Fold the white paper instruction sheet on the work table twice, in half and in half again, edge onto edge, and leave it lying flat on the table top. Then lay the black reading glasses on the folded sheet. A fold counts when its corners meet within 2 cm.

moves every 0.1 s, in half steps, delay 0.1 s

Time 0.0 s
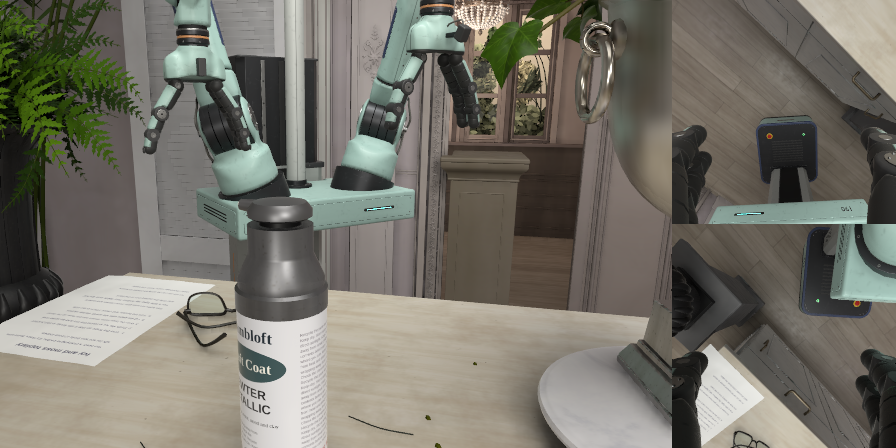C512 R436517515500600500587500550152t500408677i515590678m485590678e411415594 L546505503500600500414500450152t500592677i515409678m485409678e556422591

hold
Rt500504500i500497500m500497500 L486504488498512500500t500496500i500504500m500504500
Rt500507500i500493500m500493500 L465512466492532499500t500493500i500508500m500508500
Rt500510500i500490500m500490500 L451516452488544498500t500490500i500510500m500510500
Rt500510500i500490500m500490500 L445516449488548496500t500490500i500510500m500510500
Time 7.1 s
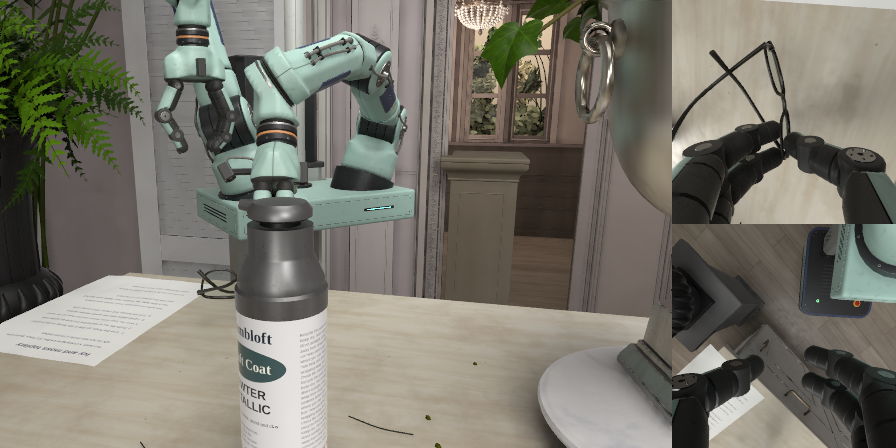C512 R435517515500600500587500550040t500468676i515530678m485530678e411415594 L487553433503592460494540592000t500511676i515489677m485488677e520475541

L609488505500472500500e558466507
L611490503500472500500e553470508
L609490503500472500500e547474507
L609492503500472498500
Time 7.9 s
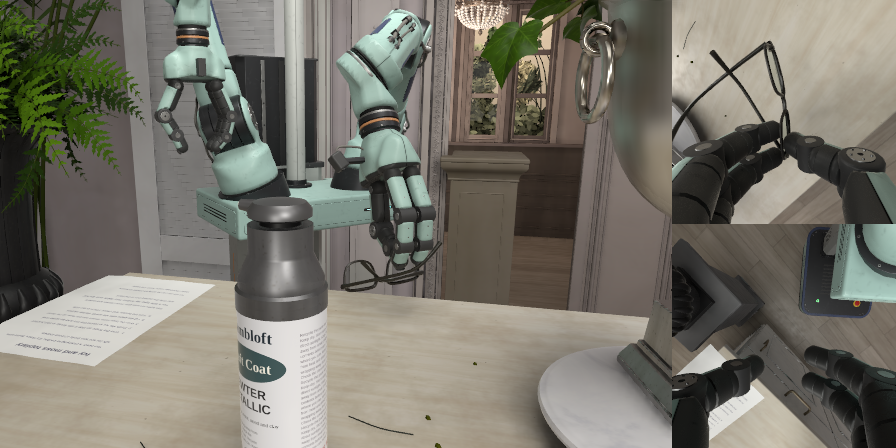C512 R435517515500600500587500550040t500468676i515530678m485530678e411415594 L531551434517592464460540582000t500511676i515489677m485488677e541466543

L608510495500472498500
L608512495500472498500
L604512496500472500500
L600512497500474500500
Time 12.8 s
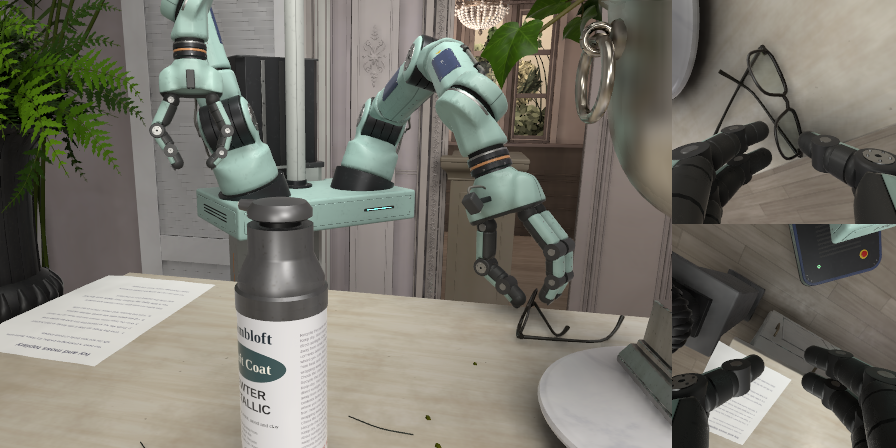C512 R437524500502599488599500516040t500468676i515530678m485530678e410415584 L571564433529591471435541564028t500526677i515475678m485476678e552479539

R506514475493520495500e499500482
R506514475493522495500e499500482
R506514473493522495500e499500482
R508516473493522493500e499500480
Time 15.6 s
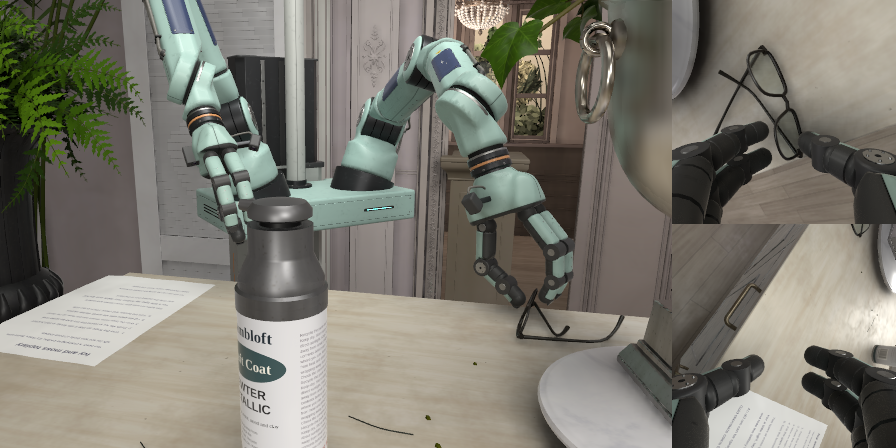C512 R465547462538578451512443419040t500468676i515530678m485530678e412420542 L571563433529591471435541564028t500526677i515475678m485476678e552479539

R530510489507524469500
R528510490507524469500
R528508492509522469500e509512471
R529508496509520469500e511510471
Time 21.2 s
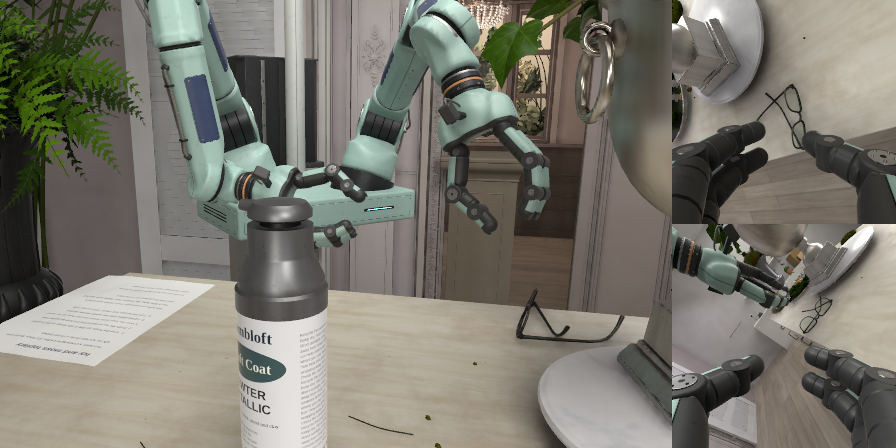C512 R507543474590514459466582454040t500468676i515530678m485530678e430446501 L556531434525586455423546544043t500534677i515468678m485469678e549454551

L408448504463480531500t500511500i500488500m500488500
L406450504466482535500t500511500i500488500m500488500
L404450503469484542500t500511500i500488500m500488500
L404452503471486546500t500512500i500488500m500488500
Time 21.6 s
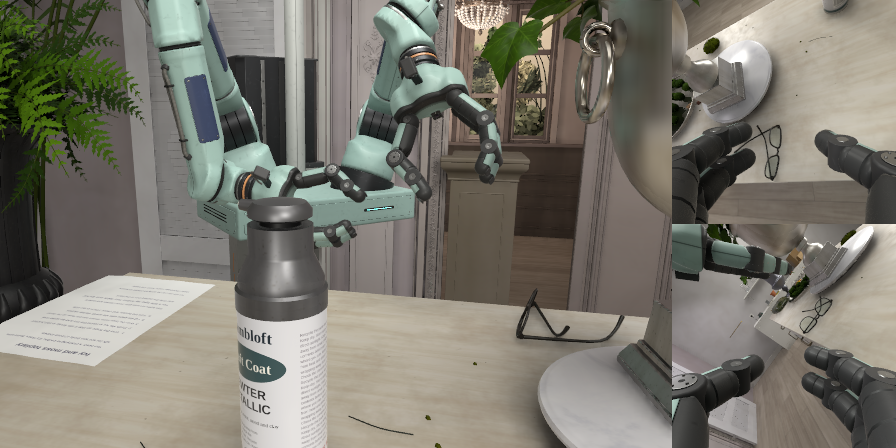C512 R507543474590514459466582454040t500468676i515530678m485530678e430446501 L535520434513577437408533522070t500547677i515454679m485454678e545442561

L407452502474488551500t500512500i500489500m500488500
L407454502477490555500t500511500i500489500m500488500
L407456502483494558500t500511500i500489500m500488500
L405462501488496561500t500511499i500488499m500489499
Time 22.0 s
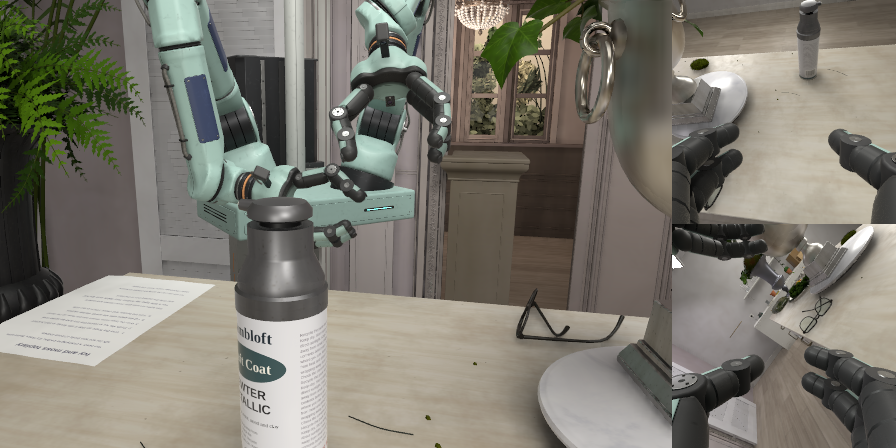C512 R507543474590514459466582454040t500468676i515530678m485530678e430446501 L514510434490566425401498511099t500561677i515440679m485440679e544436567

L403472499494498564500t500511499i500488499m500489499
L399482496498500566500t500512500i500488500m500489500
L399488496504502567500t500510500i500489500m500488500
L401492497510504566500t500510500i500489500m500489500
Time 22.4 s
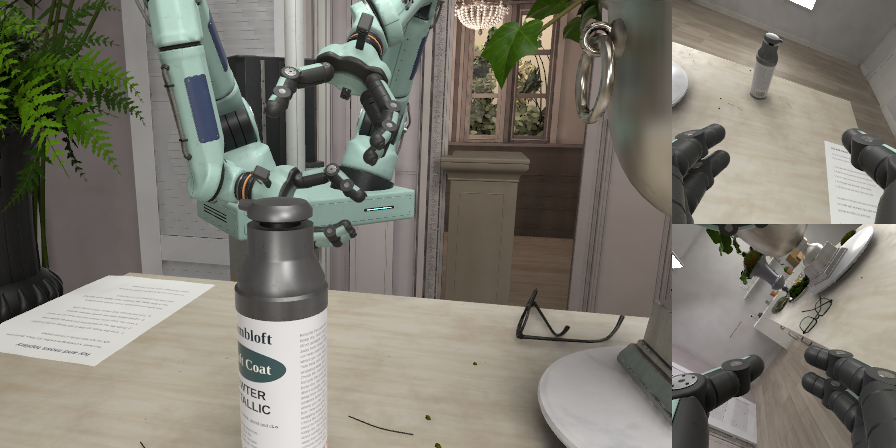C512 R507543474590514459466582454040t500468676i515530678m485530678e430446501 L489505434460552424415448509131t500577677i515424678m485424678e551440564

L406494495514508563500t500507501i500489500m500489500
L410496494519510562500t500509501i500489500m500489500e562594439
L410502494525512563500t500508501i500491500m500491500e548606437
L405512497529514563500e531620434
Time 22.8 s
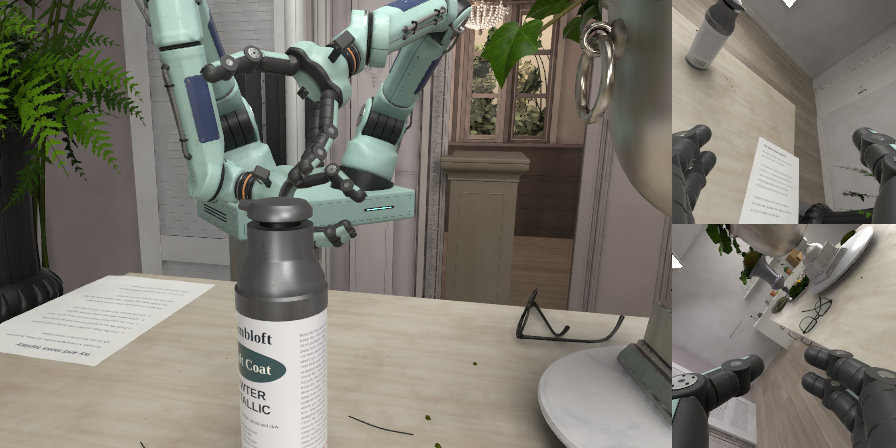C512 R507543474590514459466582454040t500468676i515530678m485530678e430446501 L468504433435540435446416502152t500588678i515410678m485410678e561456553

L403524499533516562500t500505499e510628435
L405536501535518558500e489626440
L431532501526514543500
L469516501
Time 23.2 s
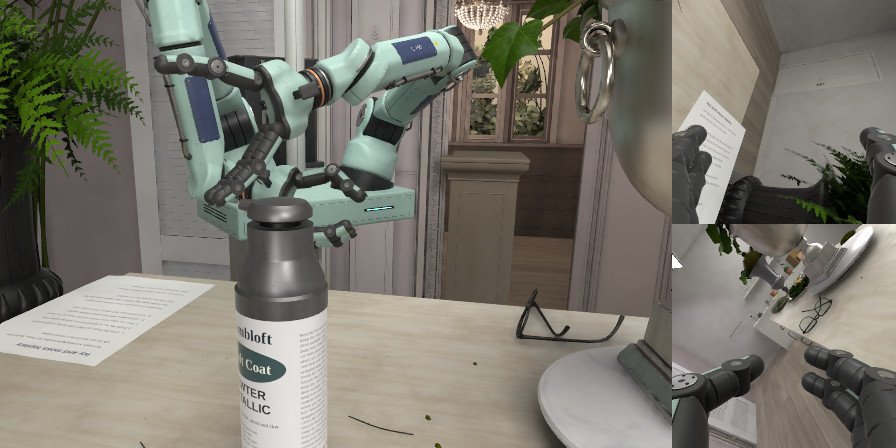C512 R507543474590514459466582454040t500468676i515530678m485530678e430446501 L451510434419528449476404487152t500592677i515409678m485409678e559479541

L498502502501502506500
hold
hold
hold
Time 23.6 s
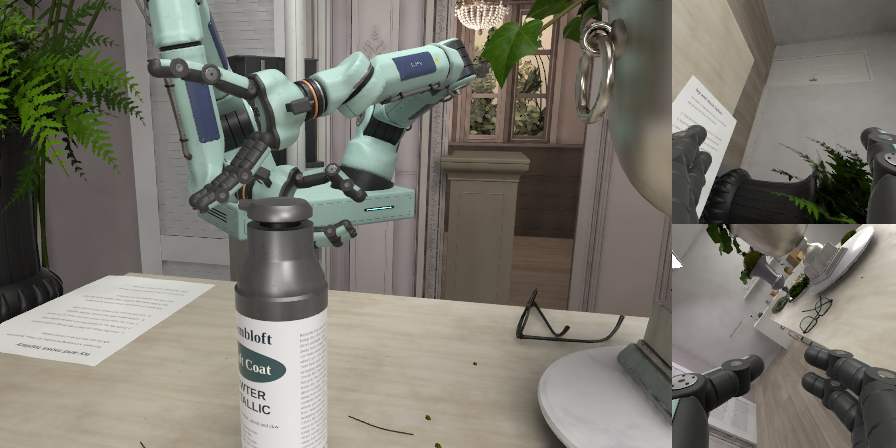C512 R507543474590514459466582454040t500468676i515530678m485530678e430446501 L451510434418526449478403486152t500592677i515409678m485409678e560481541

L500500500
L498500500
hold
hold
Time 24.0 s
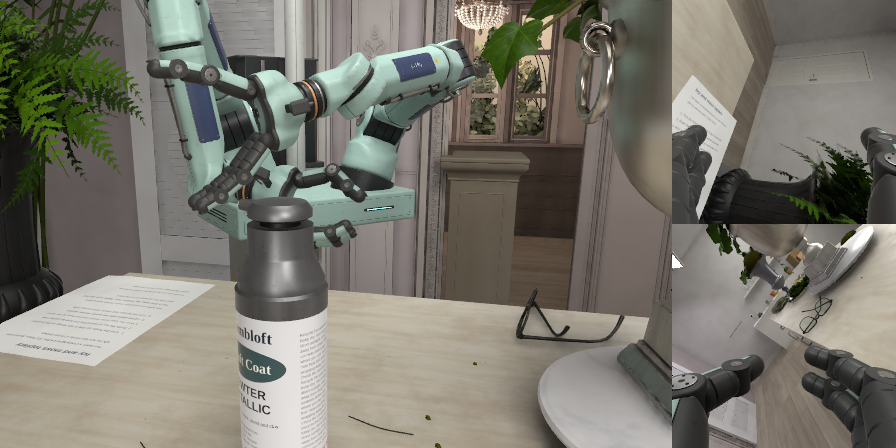C512 R507543474590514459466582454040t500468676i515530678m485530678e430446501 L450510434418526449478403486152t500592677i515409678m485409678e559481540

hold
R500500500
R500508500e500508500 L500508500e498508500
R500522500e500522500 L500522500e498522500
R500538500e500538500 L500538500e500538500
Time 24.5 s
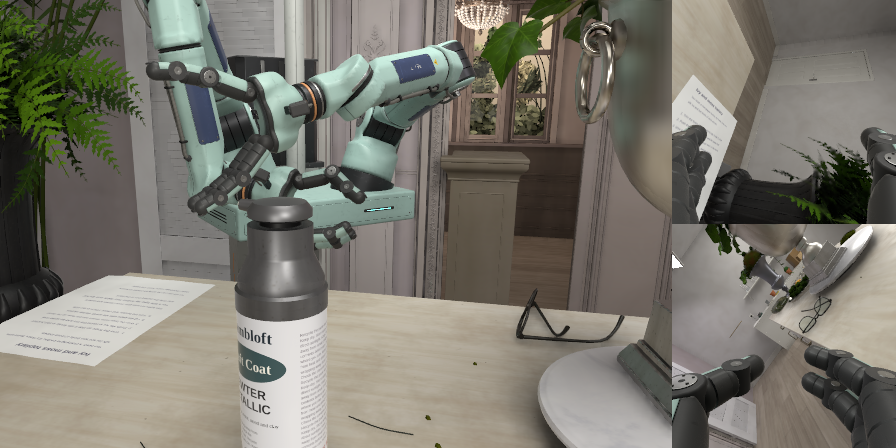C512 R507545474590514459466582454040t500468676i515530678m485530678e430448501 L450512434418526449478403486152t500592677i515409678m485409678e559483540

R500548500e501548496 L500550500e500548498
R500554500e502554490 L500554500e502552498
R500548500e501548494 L500548500e502546498
R500542500e500542500 L502542500e500542500
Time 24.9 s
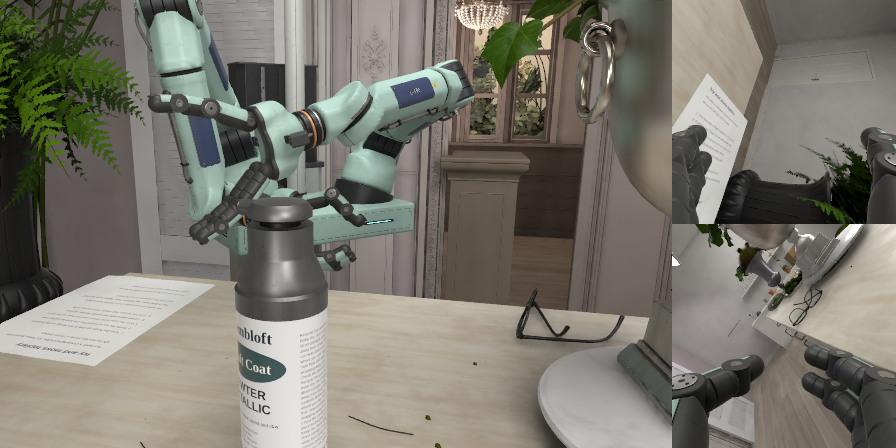C512 R507557474590514459466582454040t500468676i515530678m485530678e430459499 L451524433418526449478403486152t500592677i515409678m485409678e560493540

R500540500e500542502 L500540502e500542500
R500542500e500542500 L500542500e500544500
R500542500e500542500 L500542500e498542500
R500542500e500542500 L500542500e500542500
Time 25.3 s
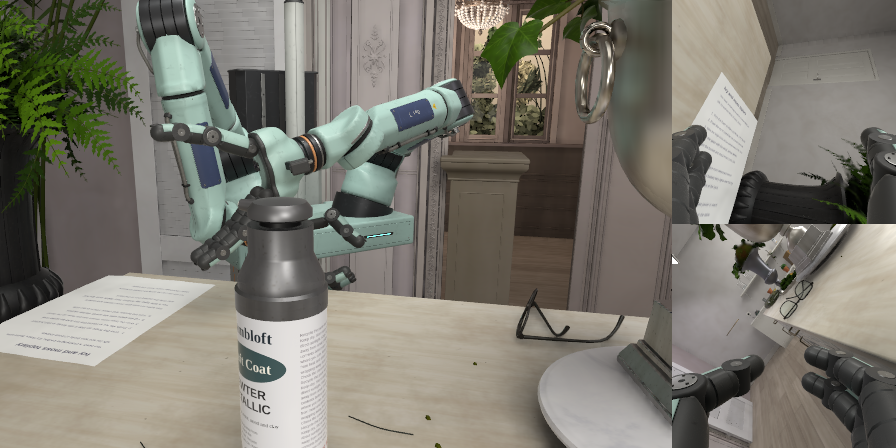C512 R507565474590514459466582454040t500468676i515530678m485530678e430468499 L451532433418526449478403486152t500592677i515409678m485409678e560502540

R500540500e500540502 L500538502e500540500
R500532500e498530510 L500530500e498536502
R500516500e498516512 L500518500e498522502
hold
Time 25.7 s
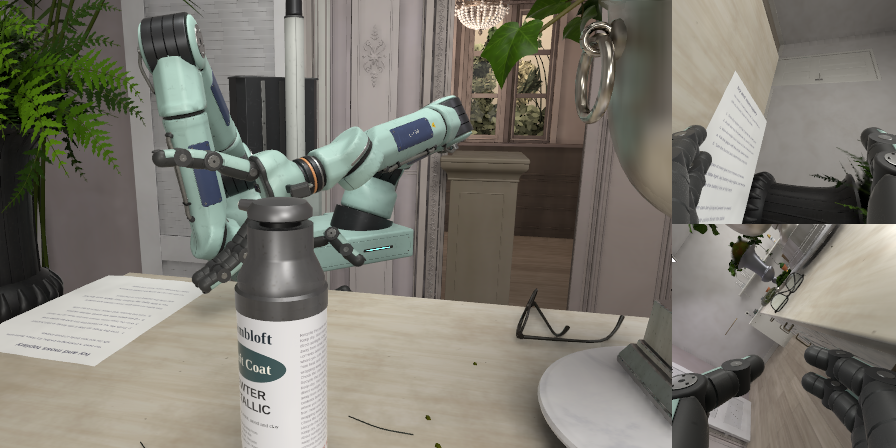C512 R507572474590514459466582454040t500468676i515530678m485530678e430474501 L450539434418526449478403486152t500592677i515409678m485409678e559510540

hold
hold
hold
L496500501
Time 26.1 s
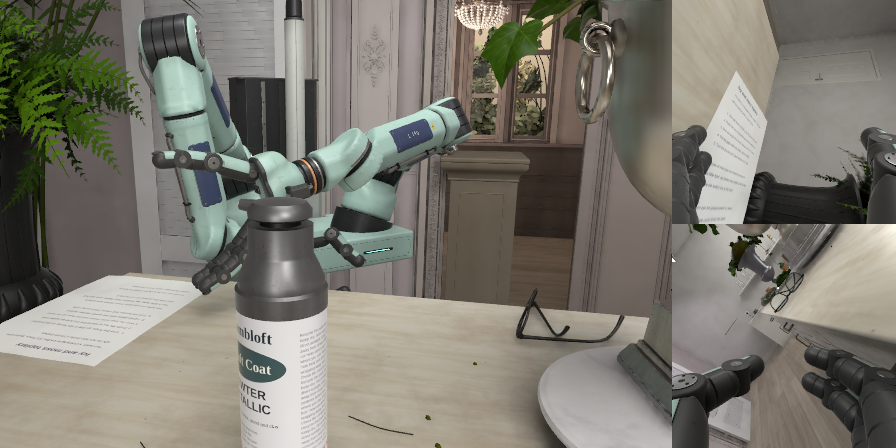C512 R507572474590514459466582454040t500468676i515530678m485530678e430474501 L450539434418526449478403486152t500592677i515409678m485409678e559510540

L471504506
L444510509
L429516511
L434518510500500500500
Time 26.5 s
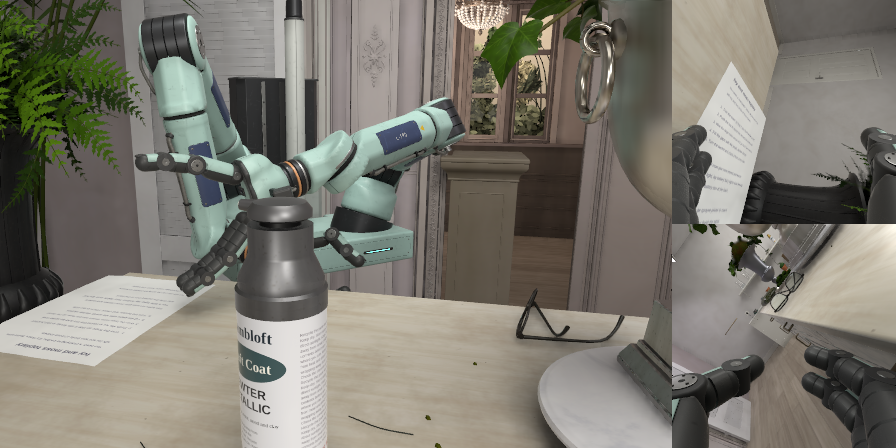C512 R507572474590514459466582454040t500468676i515530678m485530678e430474501 L441541435418526450478403487152t500592677i515409678m485409678e553510539

L457524505
L479528503
L494522501500500500500
hold
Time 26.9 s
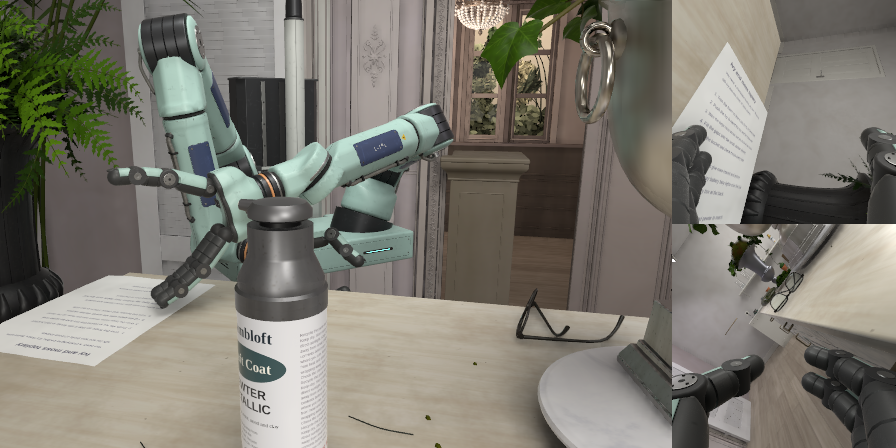C512 R507572474590514459466582454040t500468676i515530678m485530678e430474501 L434546436417526450478403486152t500592677i515409678m485409678e549514537

hold
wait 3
L502498502
hold
hold
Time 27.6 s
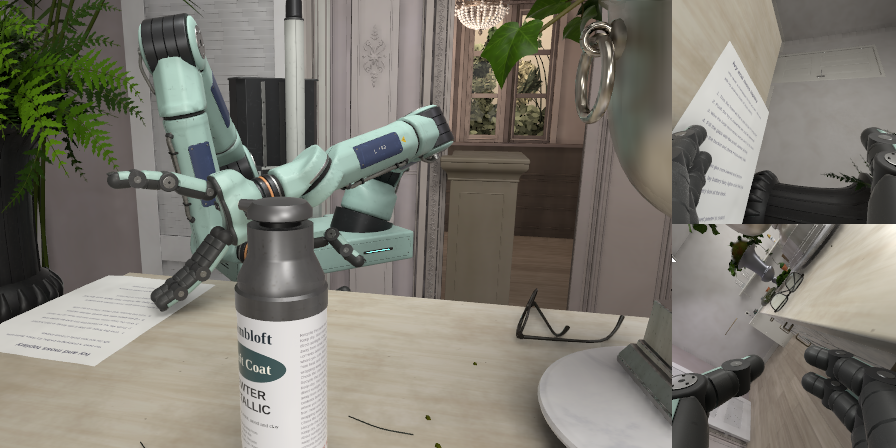C512 R507572474590514459466582454040t500468676i515530678m485530678e430474501 L434546436417526450478403487152t500592677i515409678m485409678e550513537

hold
L500502500
L500508500
L500512500
L500512500
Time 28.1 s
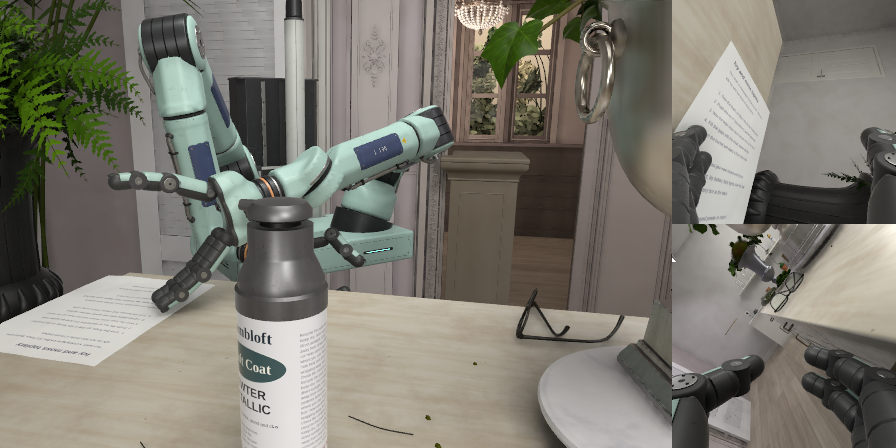C512 R507572474590514459466582454040t500468676i515530678m485530678e430474501 L435547436417526450478403486152t500592677i515409678m485409678e550514537

L500510500
L500512500
L500500500
hold
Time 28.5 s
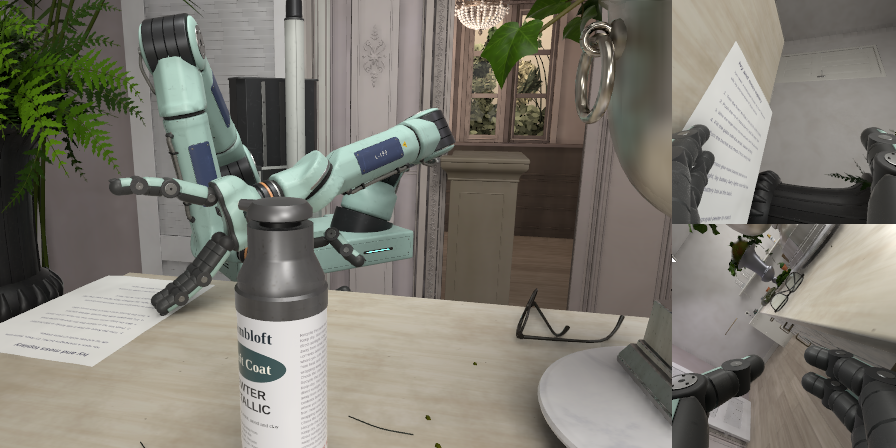C512 R507572474590514459466582454040t500468676i515530678m485530678e430474501 L435548436418526450478403486152t500592677i515412679m485412679e550515537

Li500497498m500497499
hold
hold
L500500500i500499500
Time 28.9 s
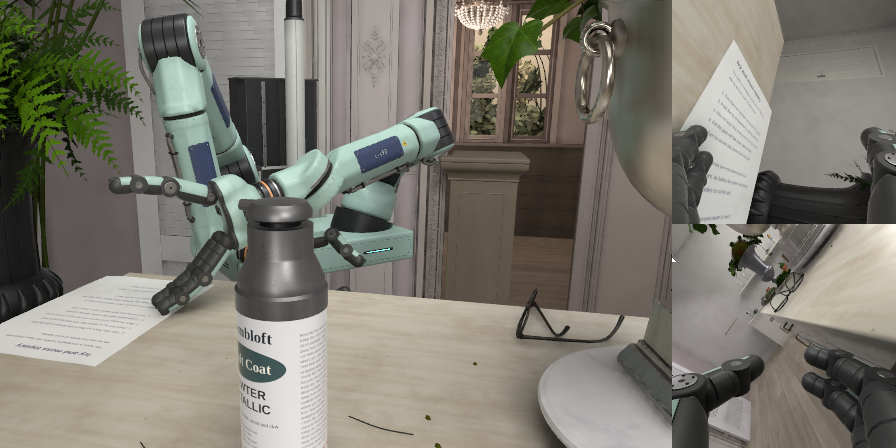C512 R507572474590514459466582454040t500468676i515530678m485530678e430474501 L435548436417526450478403486152t500592676i515410678m485410679e550515537

Lm500498499
hold
L500502500
L500504500m500498499
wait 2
Li500498499m500497498
Li500497499
L509502497m500496498
L531504495
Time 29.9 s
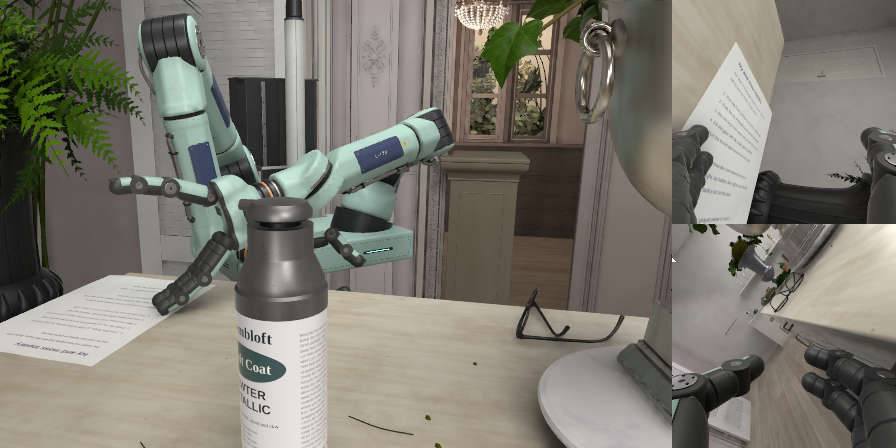C512 R507572474590514459466582454040t500468676i515530678m485530678e430474501 L435548436417526450478403486152t500592676i515411679m485411678e550515537

L554504490500498500500i500496498
L569504487
L575504485500498500500m500495499
L584504483i500495497
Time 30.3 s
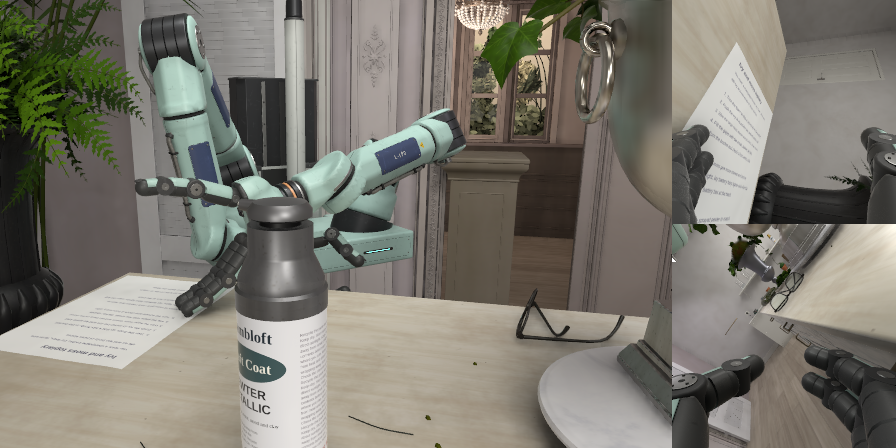C512 R507572474590514459466582454040t500468676i515530678m485530678e430474501 L448548434418526449478403486152t500592676i515412679m485411679e559516538

L594504482500498500500i500494497m500494498
L600504479
L602504480500498498500i500494498m500493497
L607504478500496498500
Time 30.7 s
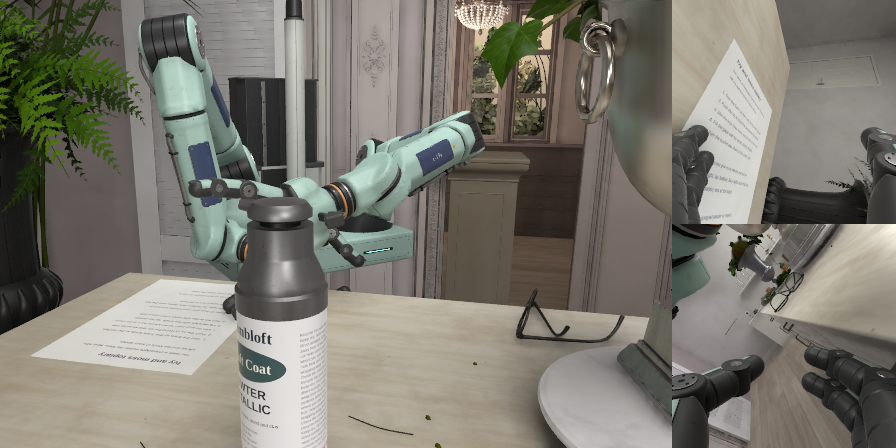C512 R507572474590514459466582454040t500468676i515530678m485530678e430474501 L468548430419526447479403486152t500592677i515411678m485411679e570516541

L611504479i500493498m500492497
L613506479500496500500m500493497
L611506477
L611506477500498498500m500493496
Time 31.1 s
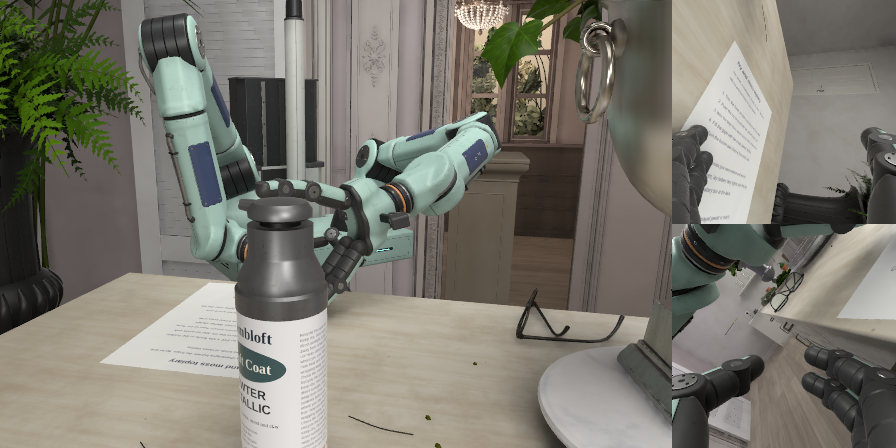C512 R507572474590514459466582454040t500468676i515530678m485530678e430474501 L490548426420525445480403485152t500592677i515411679m485410679e579518545

L611506479500498498500i500493497
L608504481498496498500m500492496
L604506480
L598506481500496498500i500493497
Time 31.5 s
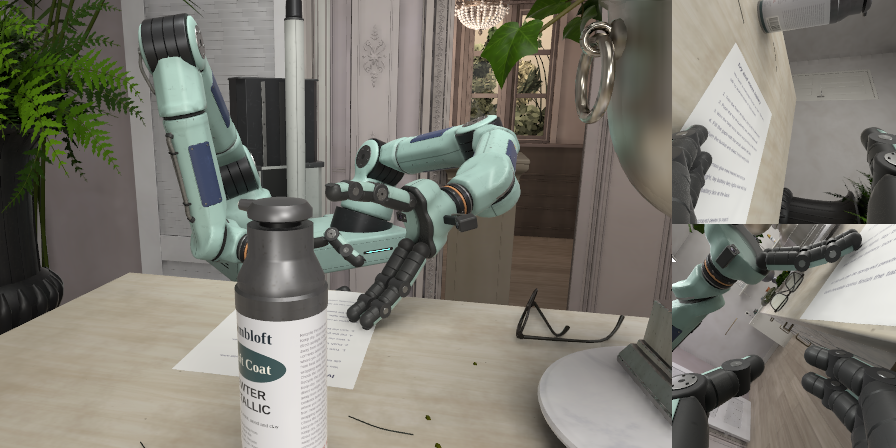C512 R507572474590514459466582454040t500468676i515530678m485530678e430474501 L512548422422526443479403485152t500592677i515410679m485409678e584519547

L590506482
L586506483500498500500i500493496
L577506486500498500500
L567506488m500494498
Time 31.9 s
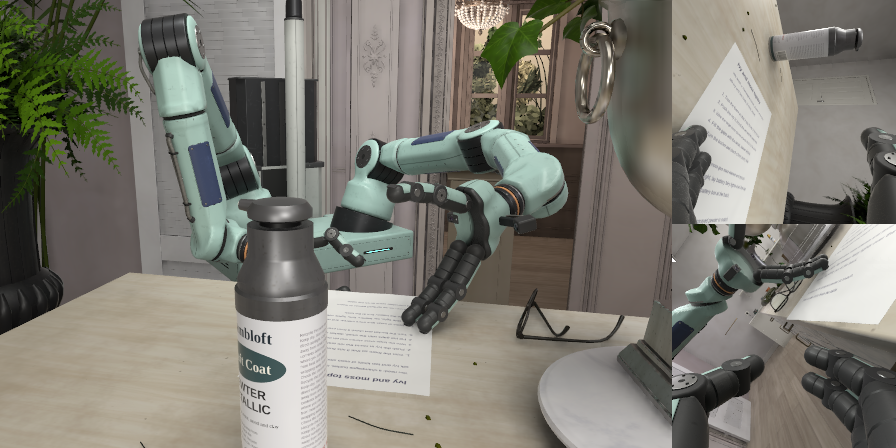C512 R507572474590514459466582454040t500468676i515530678m485530678e430474501 L529548418422525442480403484152t500592676i515409678m485409678e585522547

L550506490498498498500
L527506494
Li500494498
hold
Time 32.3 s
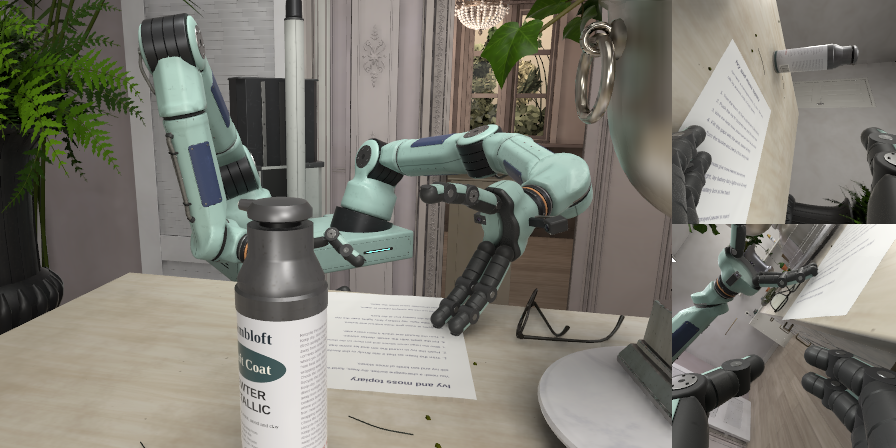C512 R507572474590514459466582454040t500468676i515530678m485530678e430474501 L535547417423525442480403485152t500592676i515409678m485409678e584524546

hold
Li500495498
hold
R500506500 L507508509i500495498
R500512500 L509508520m500495497
R500510500 L513508532m500494497
L512506540
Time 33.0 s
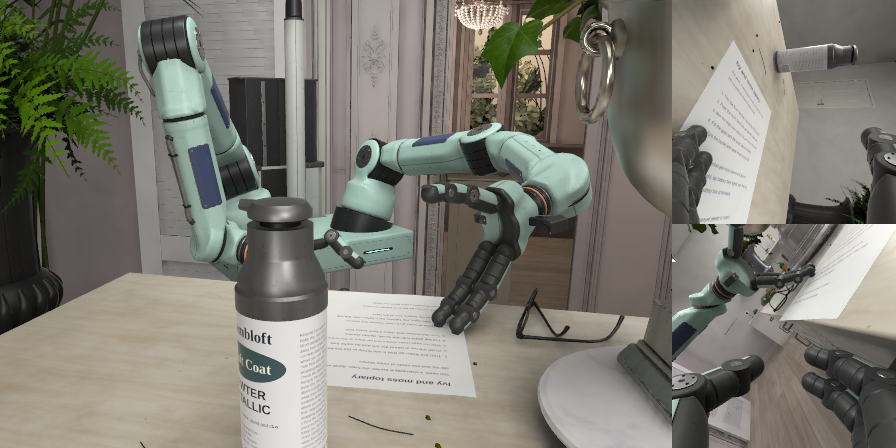C512 R507573474590514459466582454040t500468676i515530678m485530678e430476499 L537548421423525441480403485152t500592676i515410679m485410678e590522550

R500500500 L513506545
L513506545
L515506545
L514506543
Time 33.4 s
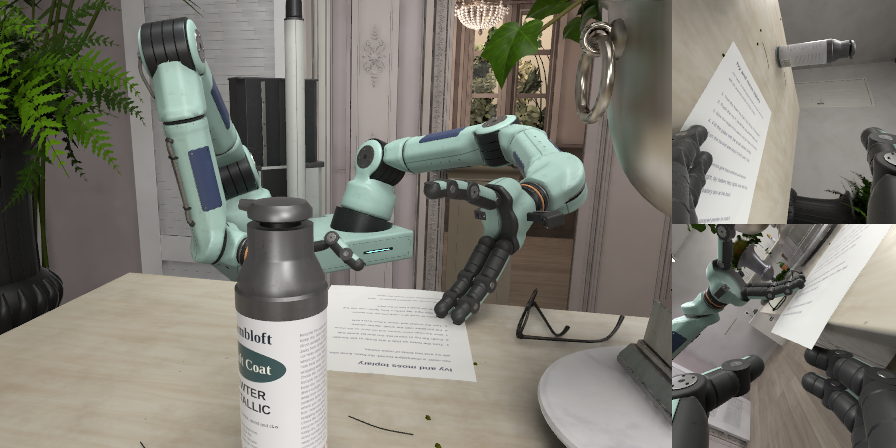C512 R507574474590514459466582454040t500468676i515530678m485530678e430476499 L539548430423525441480403485152t500592676i515410678m485410678e600517559

L512506538m500493497
L509506532i500493497
L505506519
L503506509
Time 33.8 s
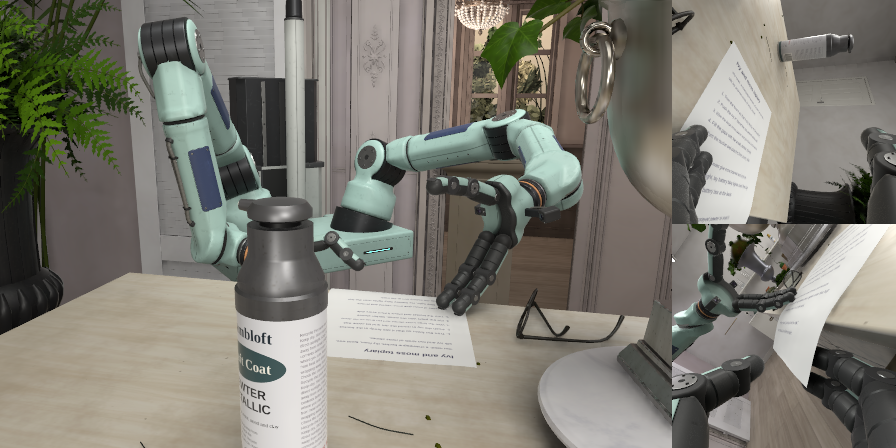C512 R507573474590514459466582454040t500468676i515530678m485530678e430476499 L541548436423525441480403485152t500592676i515410678m485410678e605515564

Lm500492497
hold
Rt500501500i500499500m500499500
R502490498t500504500i500496500m500496500
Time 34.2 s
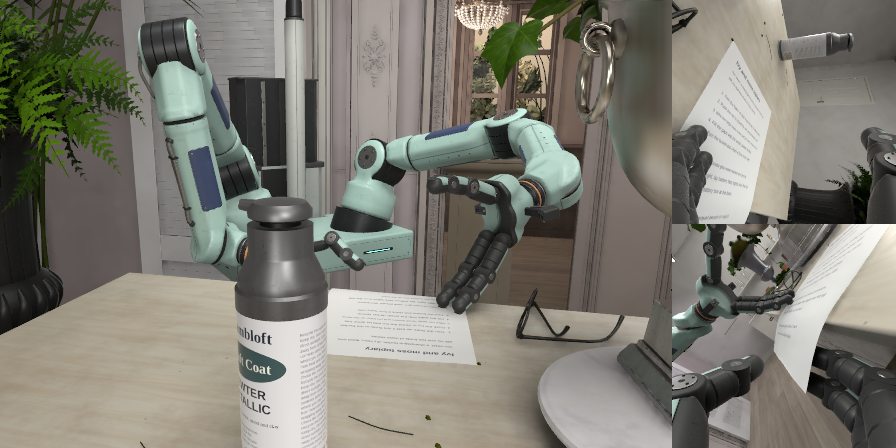C512 R507573474590514459466582454040t500468676i515530678m485530678e430476499 L541548436423525441480403485152t500592677i515410678m485410679e605515564

R502480498502500502500t500506498i500496499m500496499
R502474498501500504500t500500501i500500501m500500501 Li500493496
R502474498501500504500t500499500i500501500m500501500 Lm500492496
R503474496503500505500t500508498i500493499m500494499
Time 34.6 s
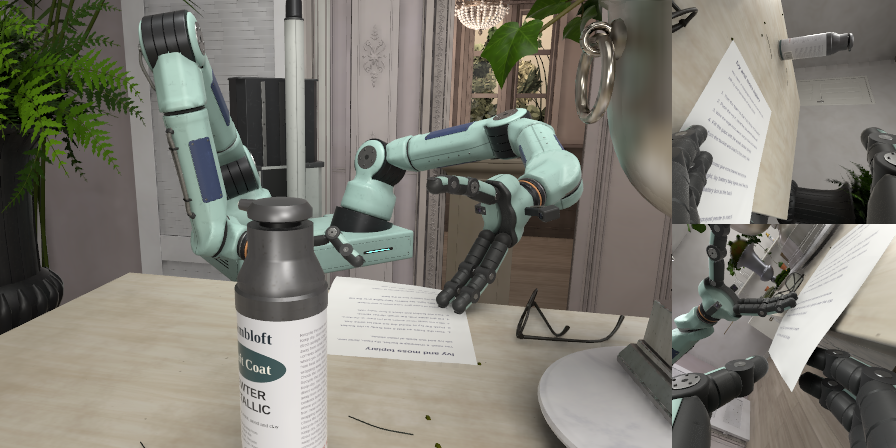C512 R507569474590516459465582454034t500471676i515528678m485528678e429470505 L541548436423525441479403485152t500592677i515410678m485410679e605515564

R503474496503500507500t500501500i500499500m500499500 Li500493497
R503474494501500508500t500504499i500497499m500497499 Lm500491496
R503474494501500508500t500496502i500502501m500502501
R503474494501500506500
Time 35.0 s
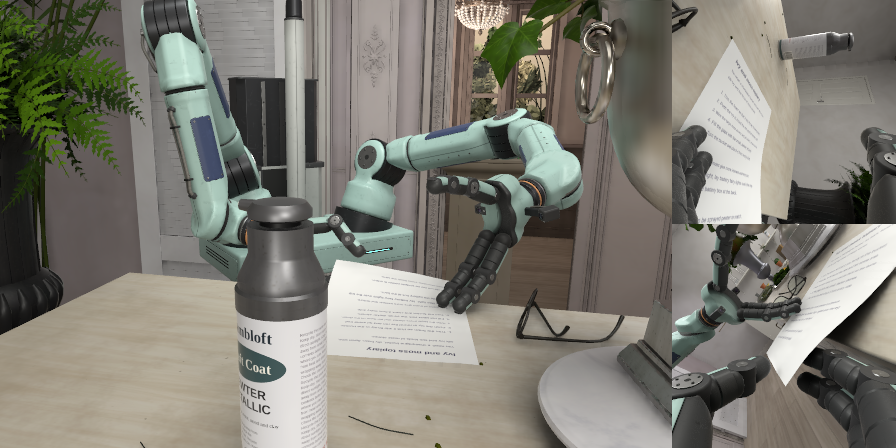C512 R508564473589520459461580455028t500475675i515525677m485525677e428462513 L541548436423525441480403485152t500592677i515409677m485410678e605515564

R501476494501500506500
R501484496t500499500 Li500493498
R500494498502500502500
hold
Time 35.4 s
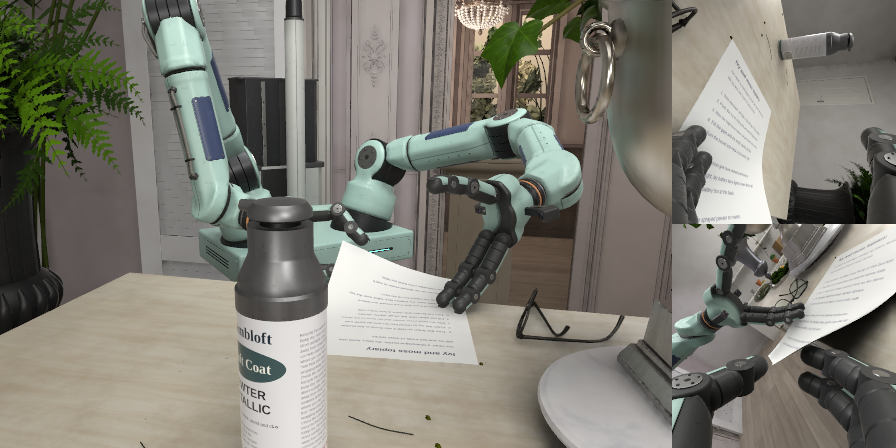C512 R508560472588524459458579456032t500472677i515526678m485526678e427459518 L541548436423525441480403485152t500592677i515409678m485409678e605515564

hold
Li500493497
hold
R495500491 L498508500502498500500
R489498482498500502500 L492508497
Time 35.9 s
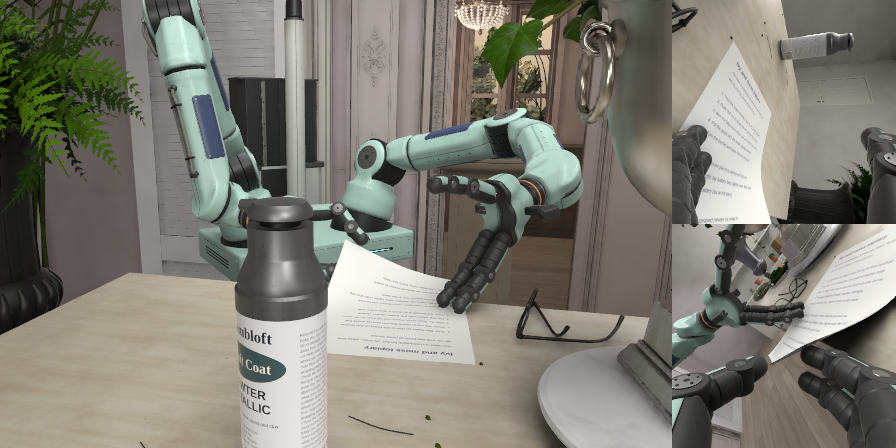C512 R507560471588524460458579456032t500472677i515526678m485526678e426459518 L541548436424525441480403485152t500592677i515409679m485409678e605515564

R482498473e500502500 L486508496502496500500i500493496
R479498468496502501500 L483508495502494500500
R477500464496504501500 L481510495500494500500
R474500461496504501500 L479508493500494502500i500494497m500493497
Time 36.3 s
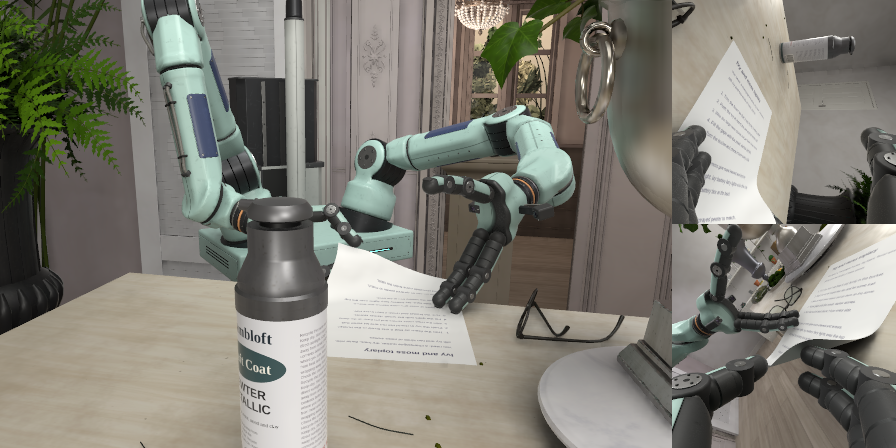C512 R503559464587524457456577454032t500472677i515526678m485526678e426459518 L538547435426527438479404483152t500592677i515408677m485409678e604513564

R474500461495504503500 L477508492500494502500
R470500459495506503500 L475510492500494502500i500495498
R470500461494508501500 L473510492500492502500
R472500461492512501500t500501500i500499500m500499500 L473508492500492502500
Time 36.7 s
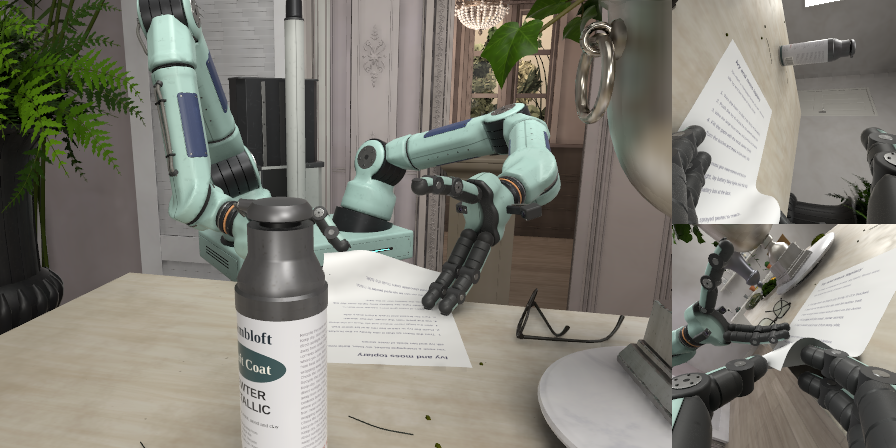C512 R497559457585524453453575453032t500472677i515526678m485526678e424460518 L534548434429527435480404482152t500592676i515409678m485409678e603512564

R472502461490514502500t500504500i500496500m500496500 L473508492500492502500i500495498m500493497
R472502461490516502500t500508498i500494499m500494499 L473508490500492502500
R471500463490518500500t500518494i500486496m500487496 L471508489500492502500
R473500465488518500500t500524490i500481493m500481493e508510487 L471508491500492502500i500496498
